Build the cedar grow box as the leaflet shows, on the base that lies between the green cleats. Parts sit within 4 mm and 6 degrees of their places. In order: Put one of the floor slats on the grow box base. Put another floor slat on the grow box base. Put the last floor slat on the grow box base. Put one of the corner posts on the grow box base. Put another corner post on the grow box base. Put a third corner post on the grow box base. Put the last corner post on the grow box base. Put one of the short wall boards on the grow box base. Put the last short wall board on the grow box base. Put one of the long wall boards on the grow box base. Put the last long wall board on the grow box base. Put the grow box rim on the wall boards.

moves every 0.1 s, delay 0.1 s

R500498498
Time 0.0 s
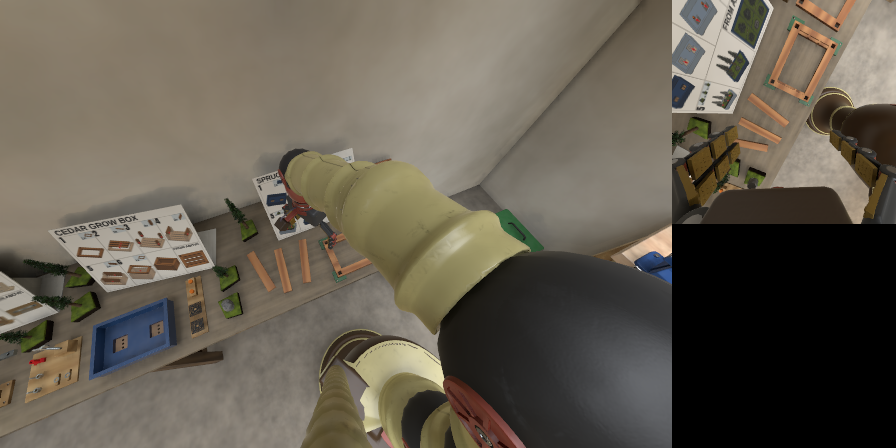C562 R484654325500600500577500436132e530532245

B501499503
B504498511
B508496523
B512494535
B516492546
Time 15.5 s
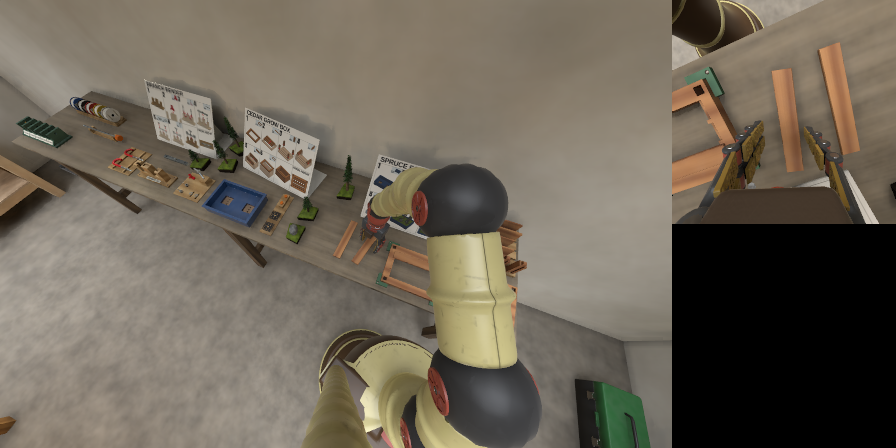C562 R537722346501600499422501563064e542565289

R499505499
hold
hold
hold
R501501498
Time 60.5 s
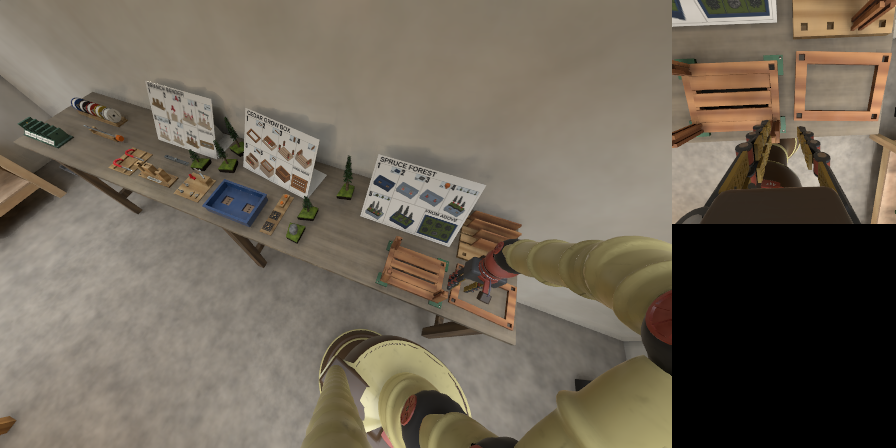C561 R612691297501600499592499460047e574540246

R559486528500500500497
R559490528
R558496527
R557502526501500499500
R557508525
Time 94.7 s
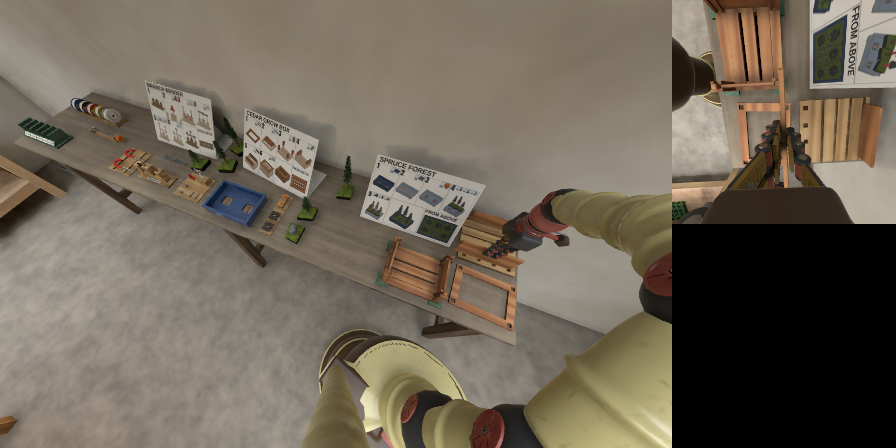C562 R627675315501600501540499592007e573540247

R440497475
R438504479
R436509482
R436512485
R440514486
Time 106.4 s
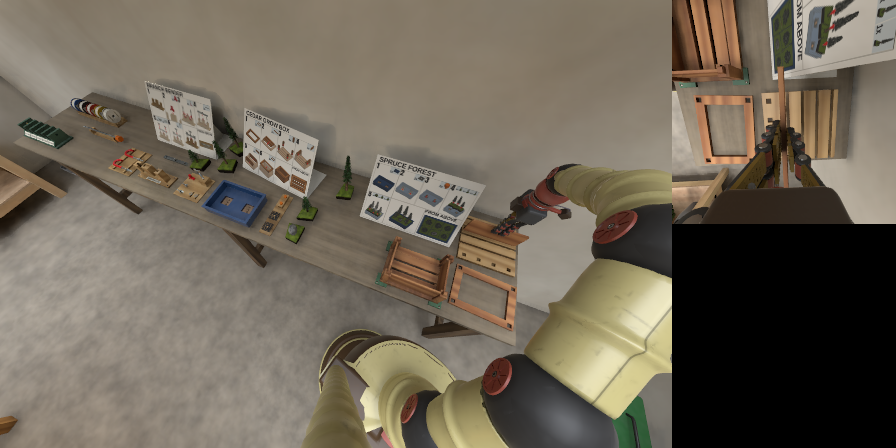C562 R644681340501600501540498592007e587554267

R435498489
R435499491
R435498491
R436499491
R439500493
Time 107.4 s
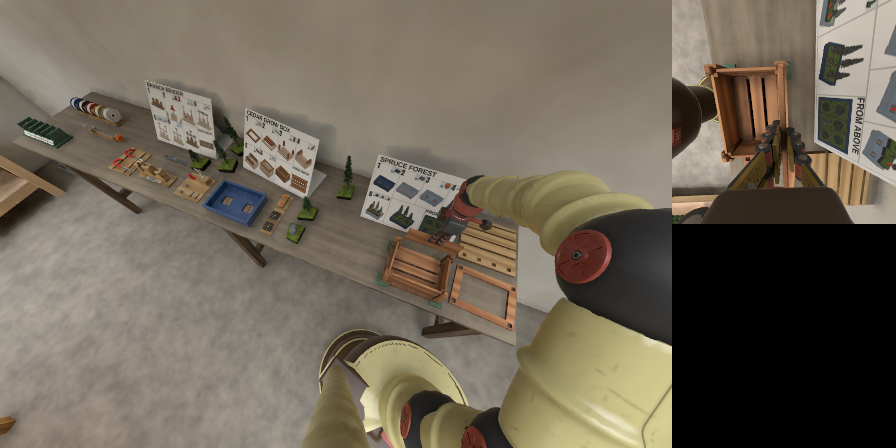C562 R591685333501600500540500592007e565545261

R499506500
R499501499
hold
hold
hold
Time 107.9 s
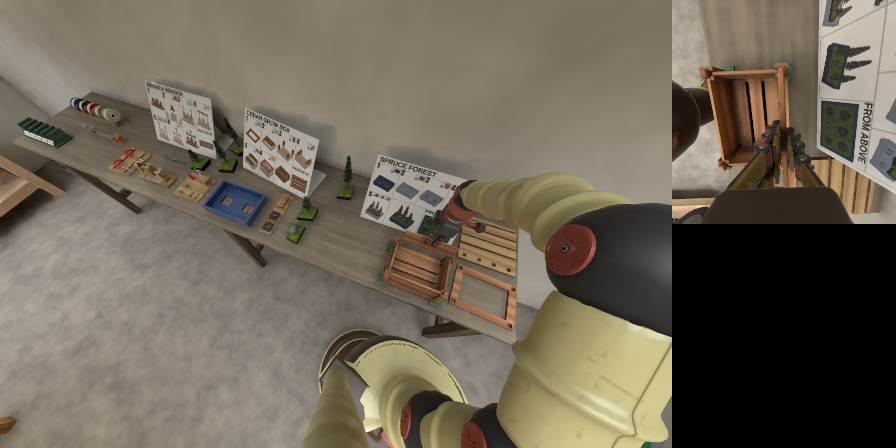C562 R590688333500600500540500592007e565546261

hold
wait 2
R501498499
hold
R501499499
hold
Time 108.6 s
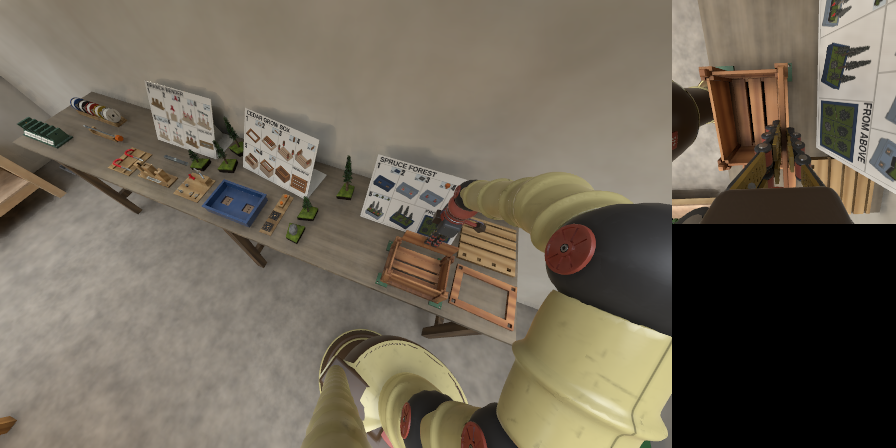C562 R590688334500600500540500592007e565546262

hold
hold
R499499498
R499501498
R499502498
R500503498
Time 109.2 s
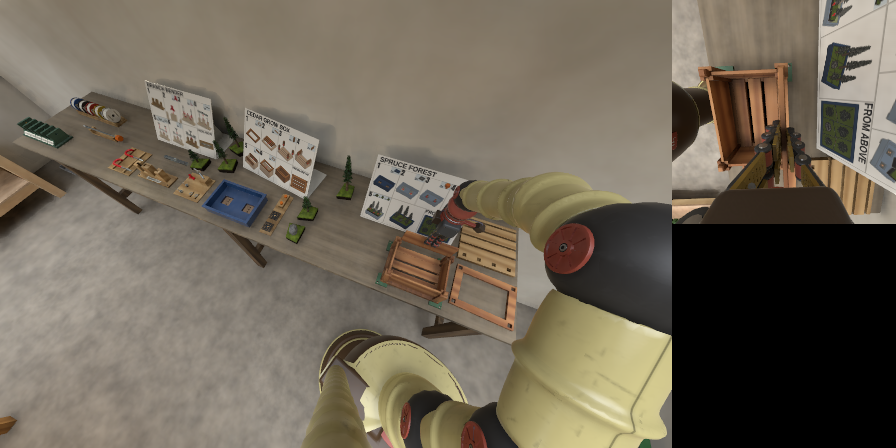C562 R590689334500600500540500592007e565547262

R500503499
R500503499
R500502499
R500502498
hold
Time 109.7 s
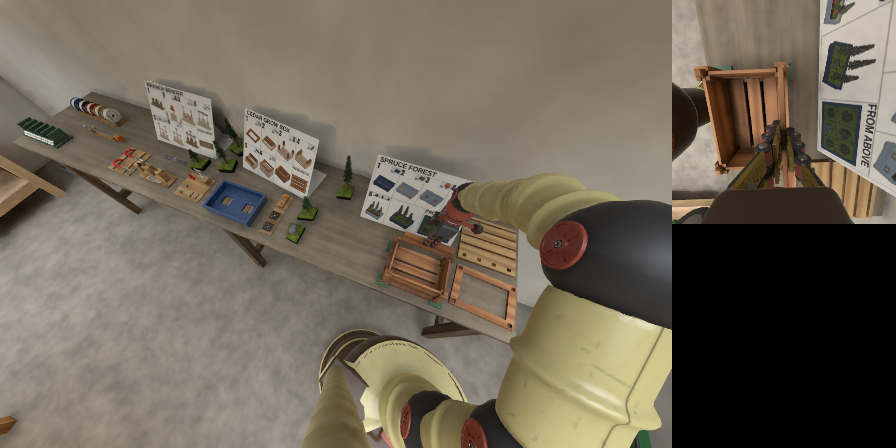C562 R590691334500600500540500592007e565548263

hold
hold
hold
R500503498
R499508498
R499516498
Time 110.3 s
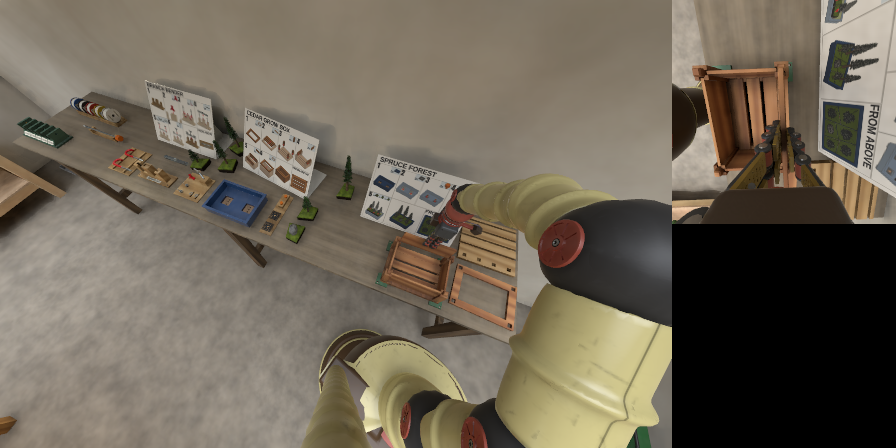C562 R590694334500600500540500592007e566549265

R500522499
R500528499
R500529499501500500500
R499523498
R500515498
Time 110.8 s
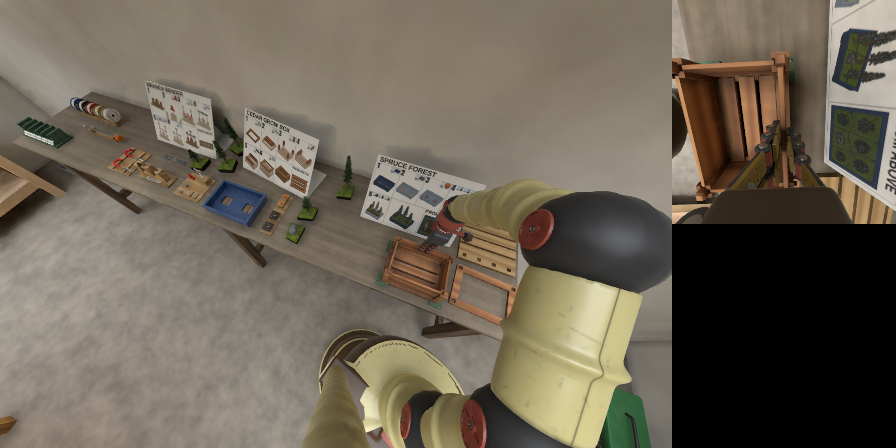C562 R589708333500600500540500592007e568555272

R500507498
R500504498
hold
hold
R500500499500500500517
hold
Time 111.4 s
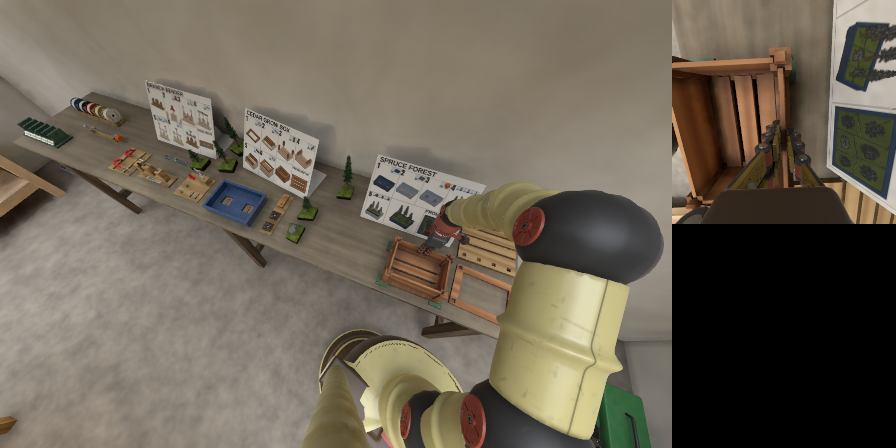C562 R589710334500600501540499592007e568557273

hold
hold
hold
R500498498
hold
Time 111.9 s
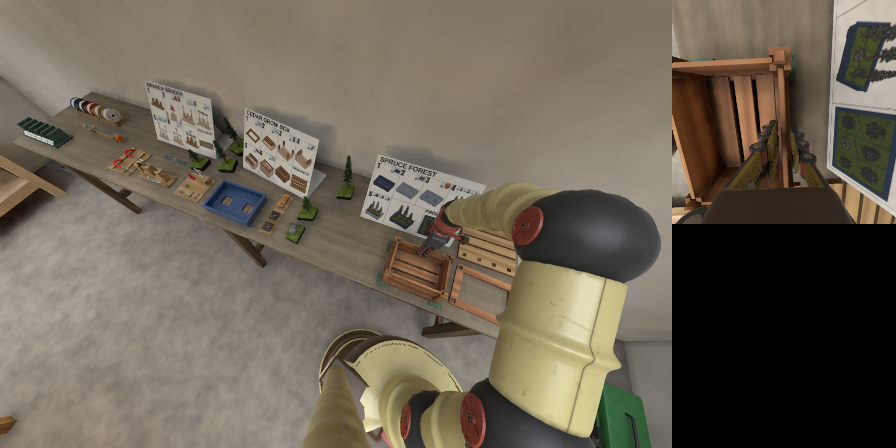C562 R589710333500600500540499592024e568557273

hold
R500494498
R500487498
R504477494500500500534
R511468486
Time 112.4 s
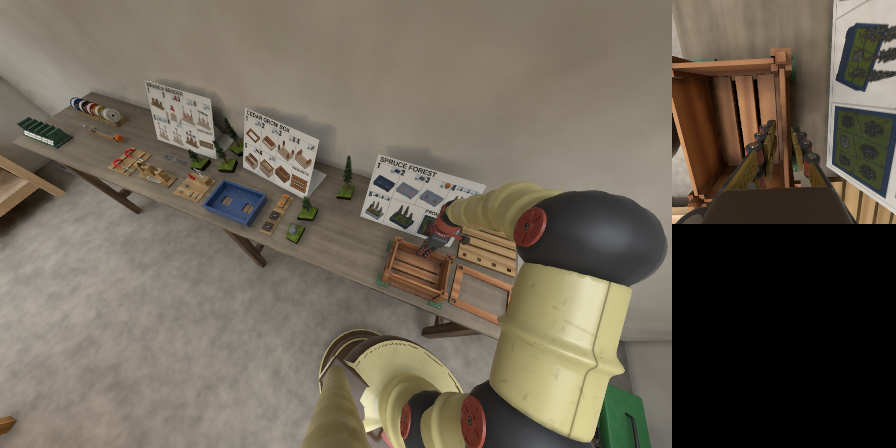C562 R589707333500600501540499592024e568554270

R521466474
R532470463500501501500
R539478455500502501500
R542485453
R541496453499501499500
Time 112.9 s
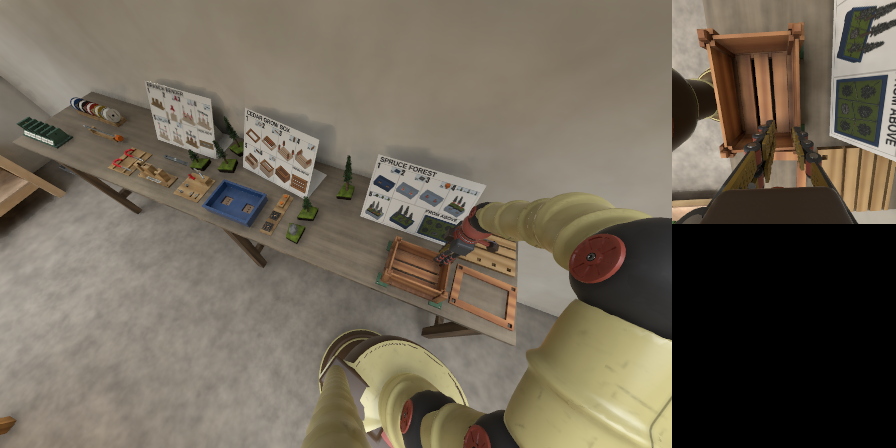C562 R604694317499600502541499591034e571545254

R541507453499501499500
R539517454499502499500
R538523455
R537531457499501499500
R535537459499501499500
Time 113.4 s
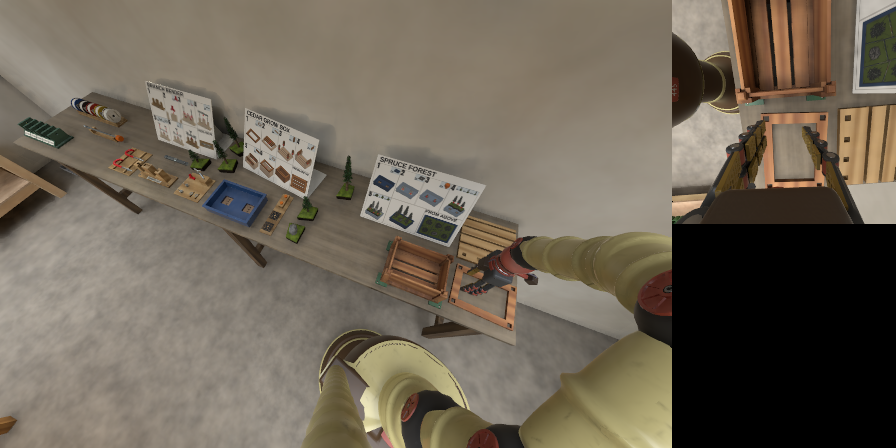C562 R624700294499600502543499590058e583548248

R533542461499502499500
R530543463
R523538471499501499500
R512529483
R504518493
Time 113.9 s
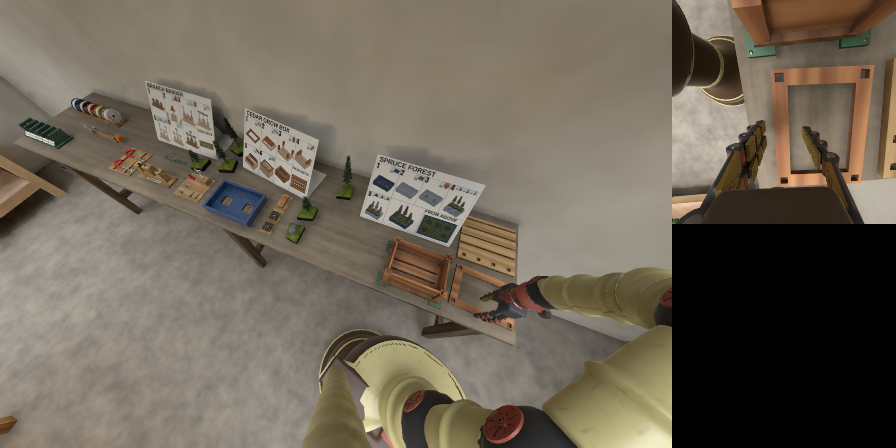C562 R638721277498600501545500589058e599560249

R500508498
hold
hold
hold
hold
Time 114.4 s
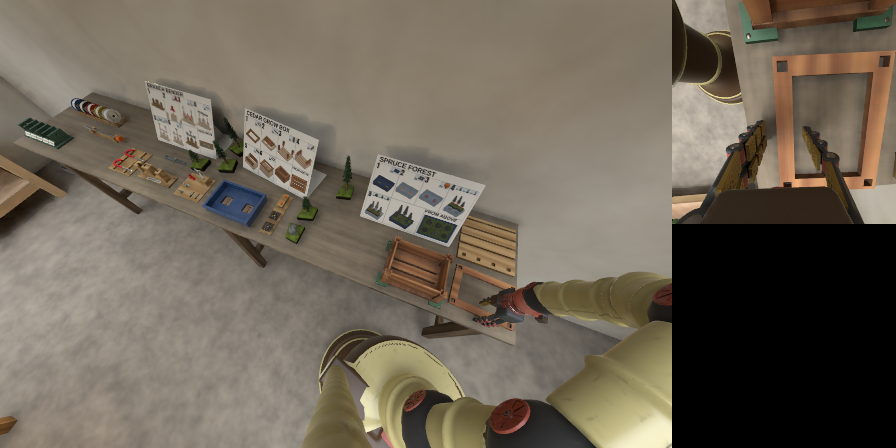C562 R639725277499600500545500589058e600561250

hold
R499499500
hold
R499499500
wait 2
R500503500
R501506500500500500478
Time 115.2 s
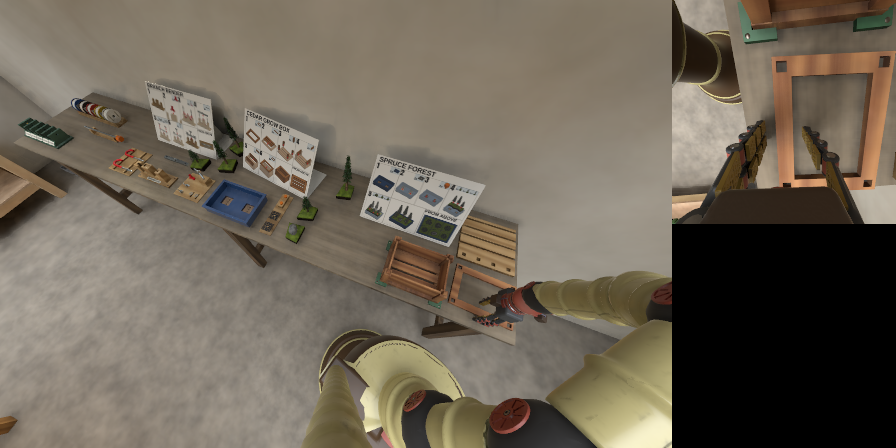C562 R639725277500600500545500589058e601562250

R500506500
R500502500500500500460
R499500499500500500460
R499499499501500500460
R499499499501500500460
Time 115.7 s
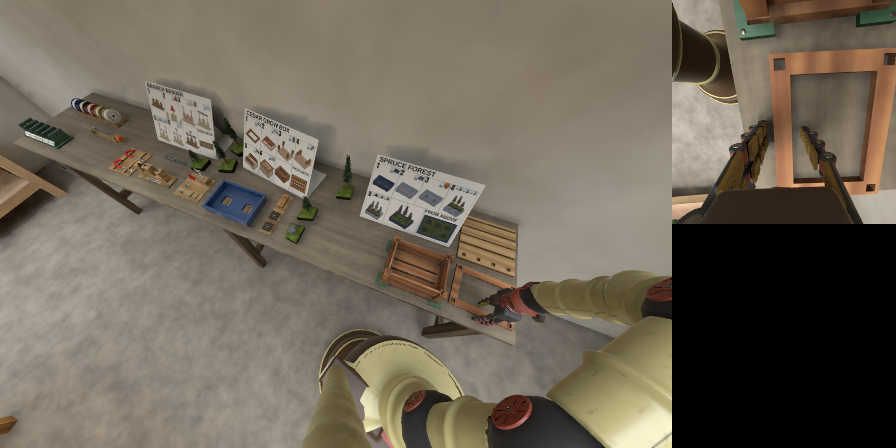C562 R639727277499600501545500589045e602563251

R499498499500500500460
R499498499500500500463
hold
hold
R499498499
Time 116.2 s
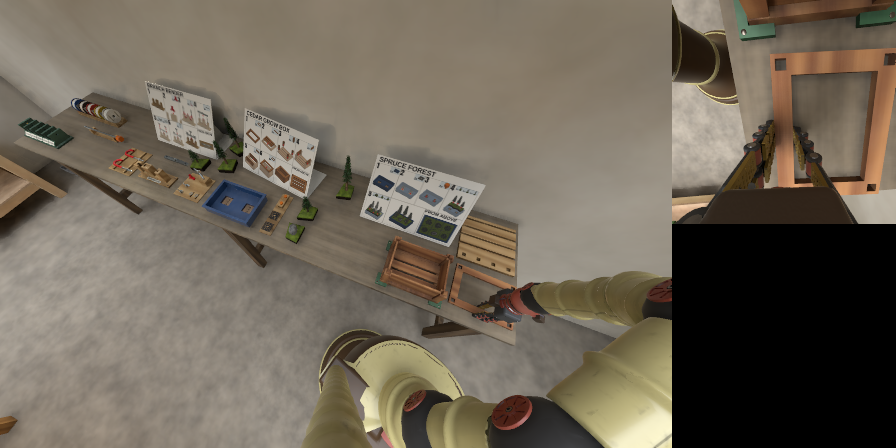C562 R639727277499600501545500589027e602563251

R499492499
R500484499
R500471500
R498460501
R493452503
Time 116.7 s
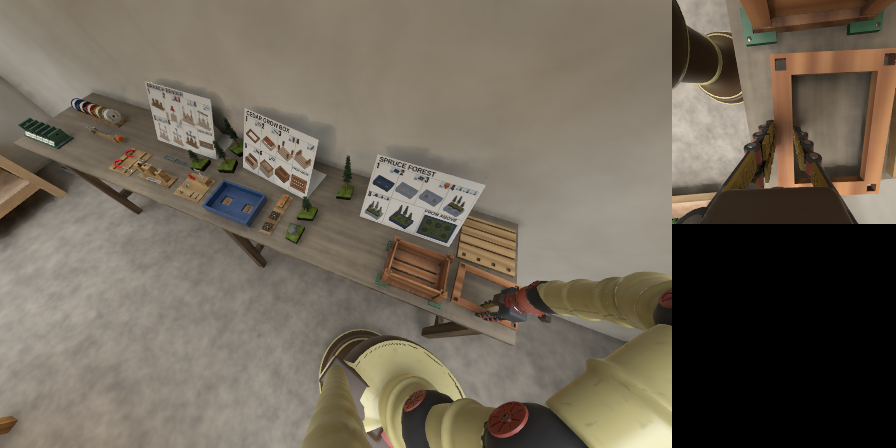C562 R638717277500600501545499589027e596556247

R487450506
R475451512499499500500
R463455516
R451463519500499501500
R444472519501498501500
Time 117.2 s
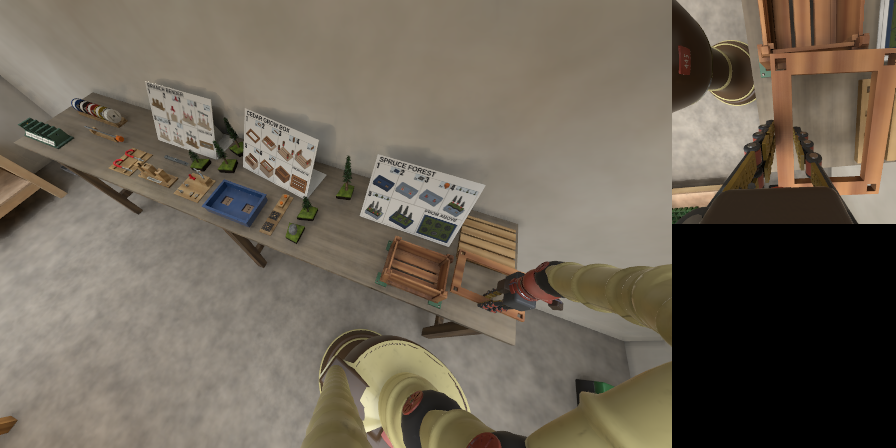C562 R624694284501600500544500590027e576542240

R440482518
R439491518
R438499519500498502500
R438505520
R437509520501498502500
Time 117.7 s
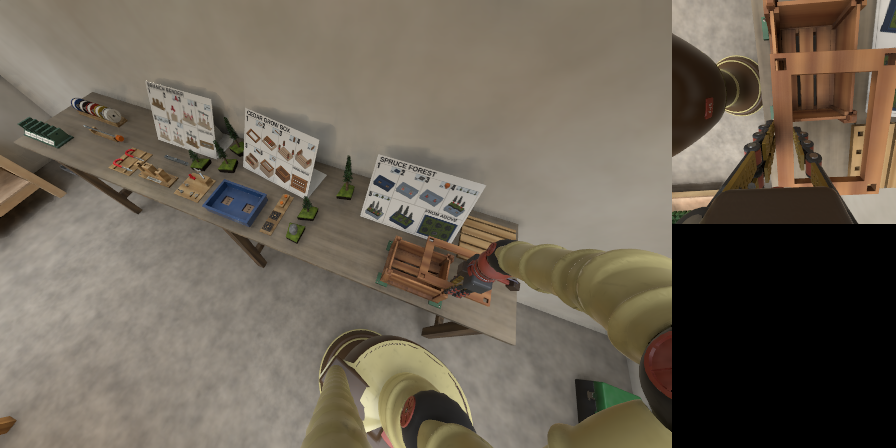C562 R591691295501600499541500591027e562538239

R441511519
R456513513
R475513507
R490509502
R498504499
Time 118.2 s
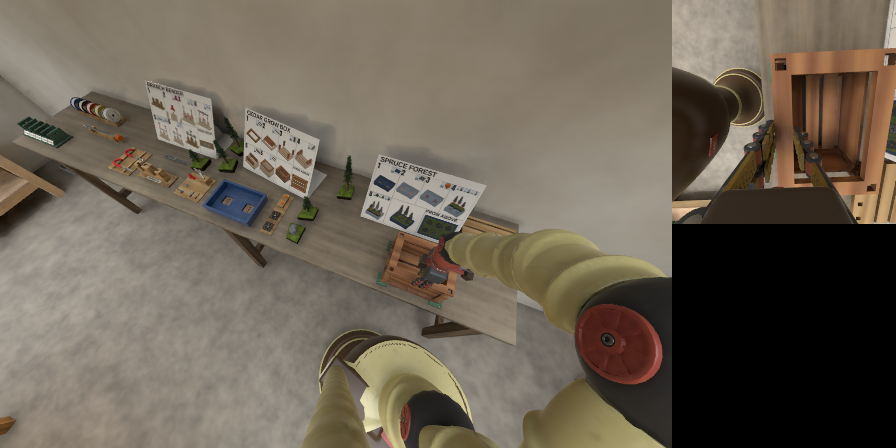C562 R575697300500600500540500592027e558541245

hold
hold
hold
R500499499500499500500
R500501499
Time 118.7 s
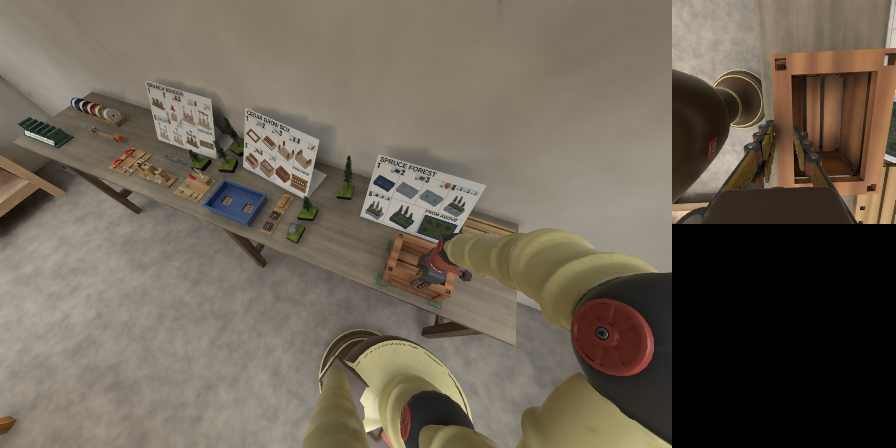C562 R575698301499600500539500592027e558541245

R500503498501500500500
R500504498
R500504498
R500504498
R500504498
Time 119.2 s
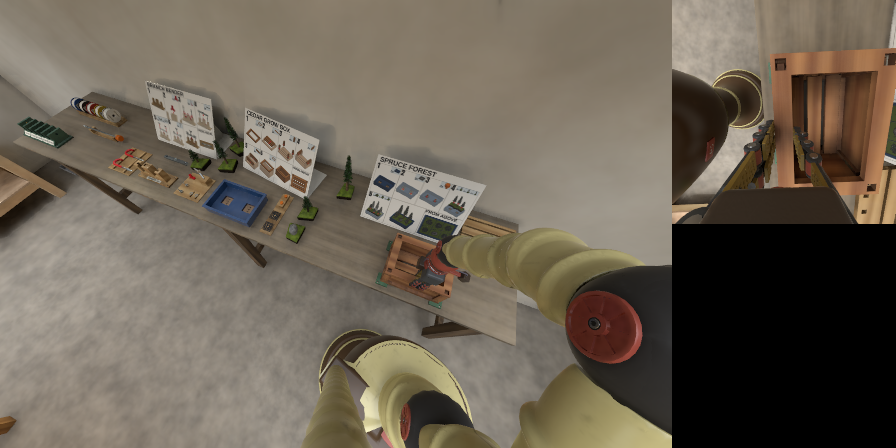C562 R575700300499600501540500592027e558542247

R500504498
R500504498
R501504498
R501503499
R500502499
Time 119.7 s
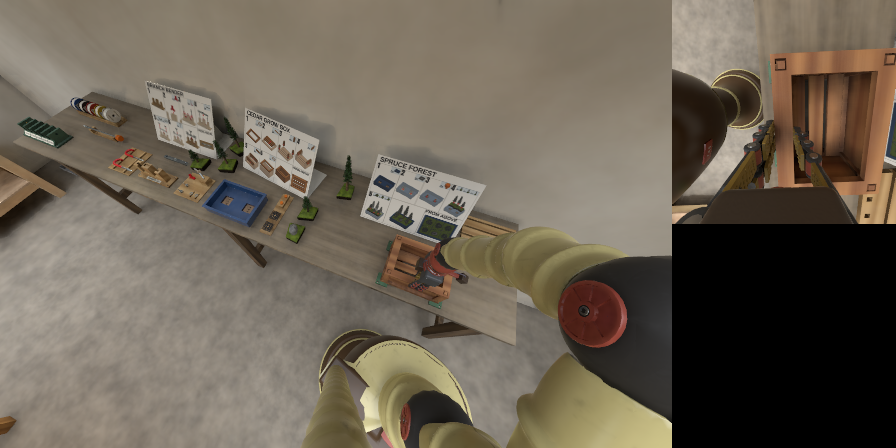C562 R575703300499600501540500592027e559543249

R500498499
hold
hold
hold
hold
hold
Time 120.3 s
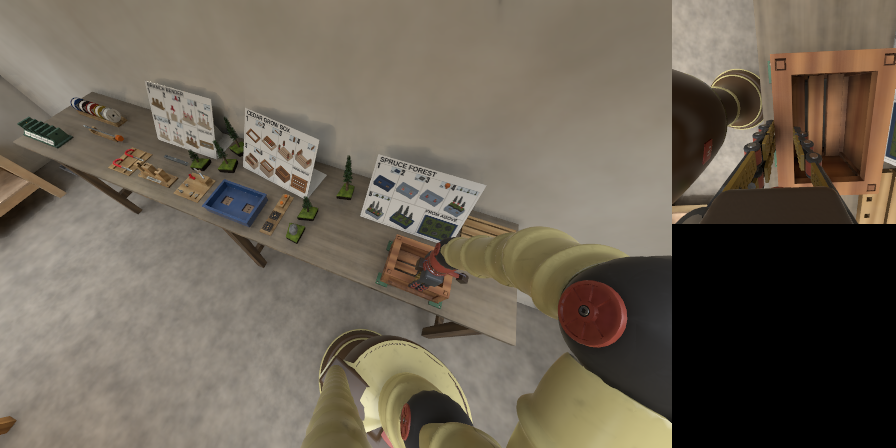C562 R575703300499600501540500592027e559543249

hold
R500499499500500500517
hold
hold
hold
hold
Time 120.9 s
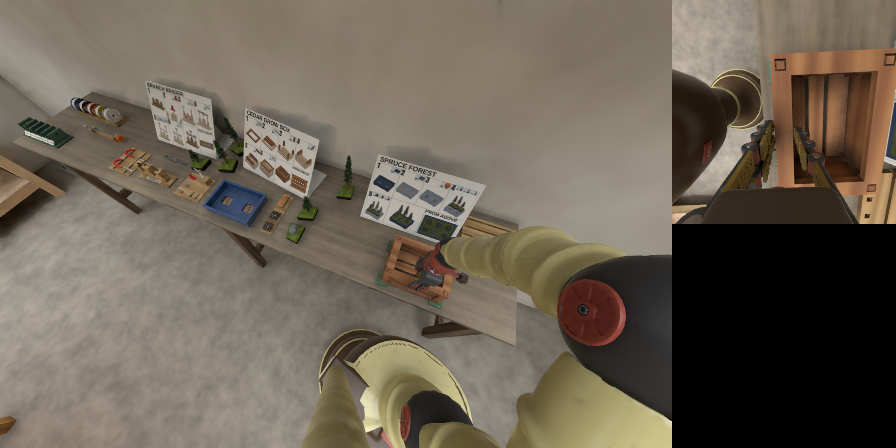C562 R575703300499600501540500592039e559543249

hold
hold
R500493498
R500487498
R500475498
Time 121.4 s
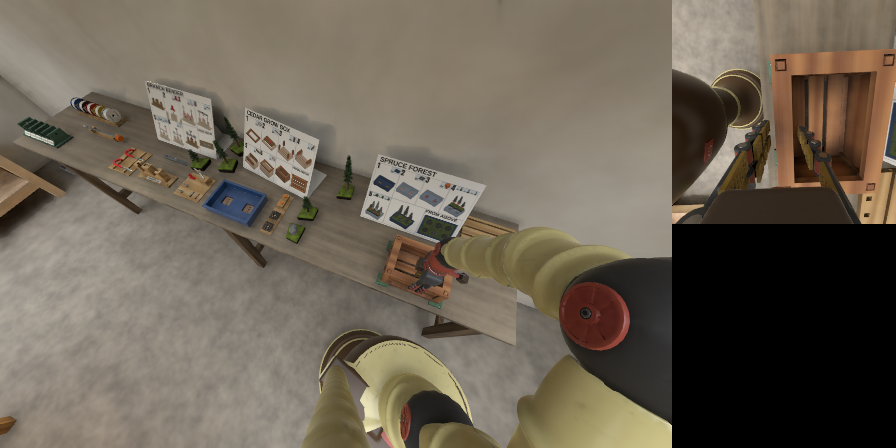C562 R575700300499600501540500592044e558542247

R500464498
R500455499
R500452498
R500455499
R500460499
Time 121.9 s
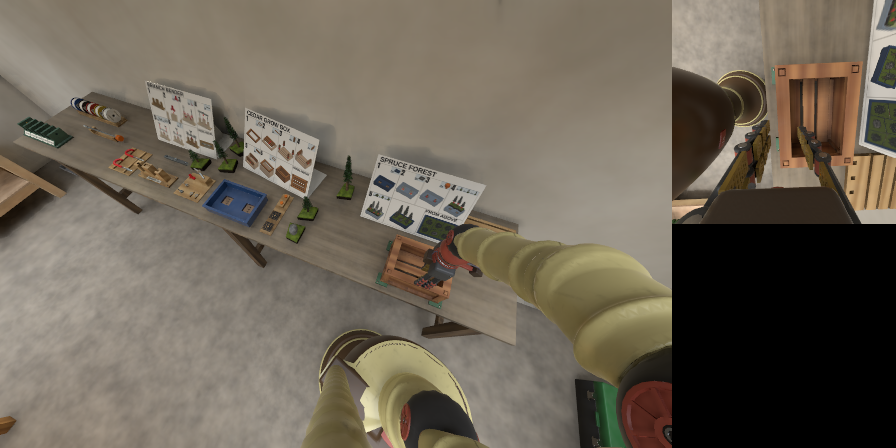C561 R575680300500600501540499592044e553534231

R500470499
R500480499
R500490499
hold
hold
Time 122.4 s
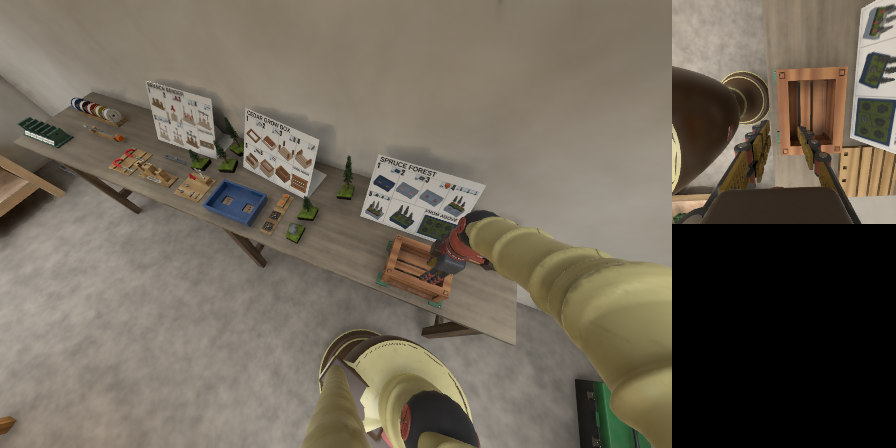C561 R575671300500600501540499592044e551532225

R500498498
hold
hold
hold
R501499497
hold
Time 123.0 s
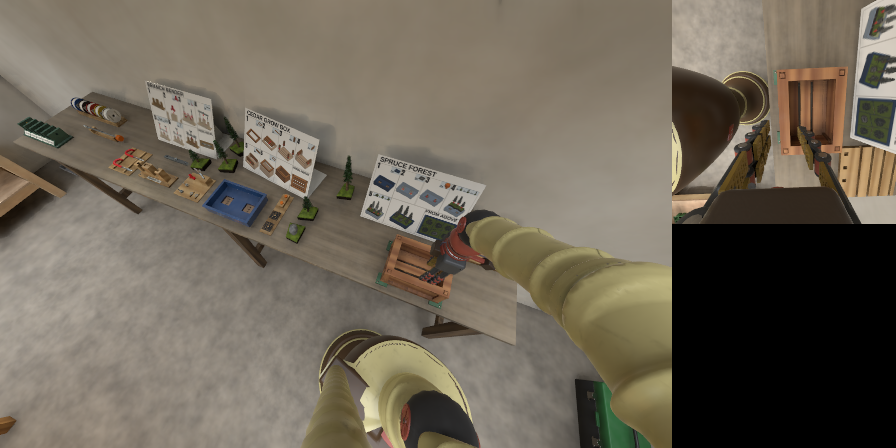C562 R575671300499600501540500592044e551532225

hold
hold
hold
hold
hold
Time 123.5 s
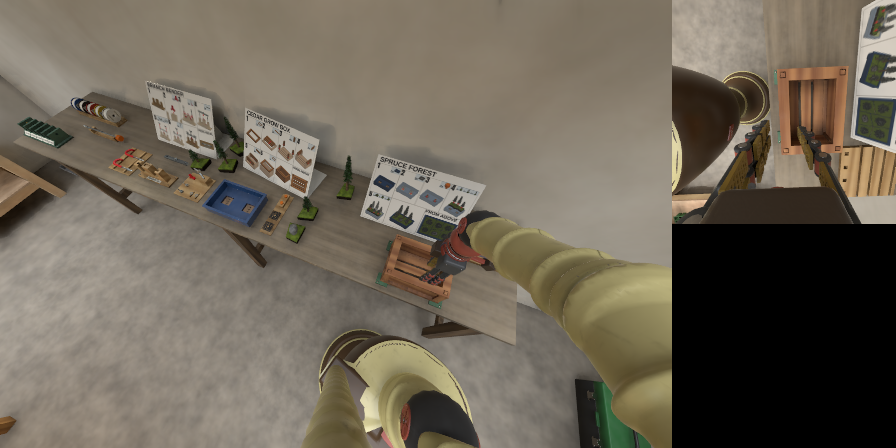C562 R575671300499600501540500592044e551532225

hold
hold
hold
hold
hold
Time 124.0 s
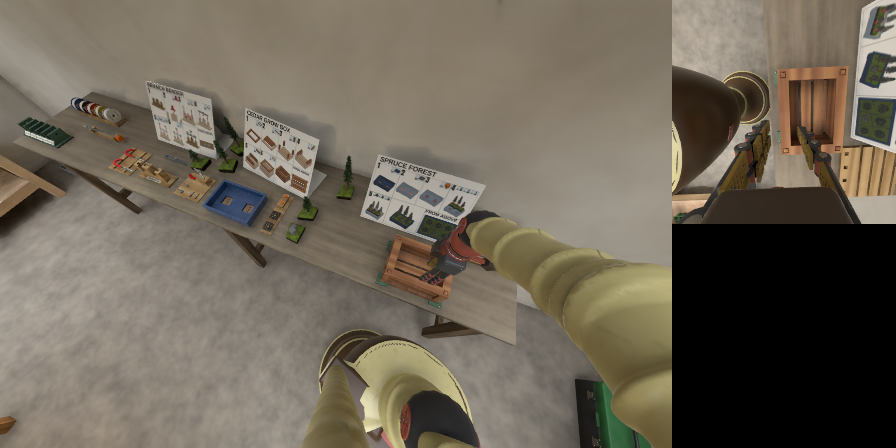C562 R575671300499600501540500592044e551532225

done
